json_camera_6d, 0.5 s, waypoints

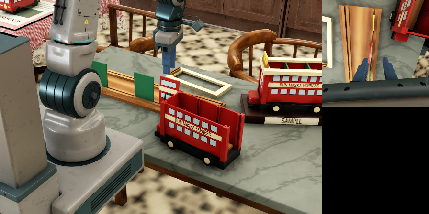R 24 -119 1376, -1 86 51, -36 48 -80, 32. Base. Camera 774, 1 -86 -52
{"arm": {"position": [0.024, -0.119, 1.376], "rotation": [0.932, 0.190, -0.308, -0.362, 0.478, -0.800], "gripper": 0.032}, "base": [0.000, 0.000, 0.000]}

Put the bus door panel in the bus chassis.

{"arm": {"position": [0.024, -0.112, 1.396], "rotation": [0.859, 0.270, -0.434, -0.511, 0.443, -0.736], "gripper": 0.032}, "base": [0.000, 0.000, 0.000]}
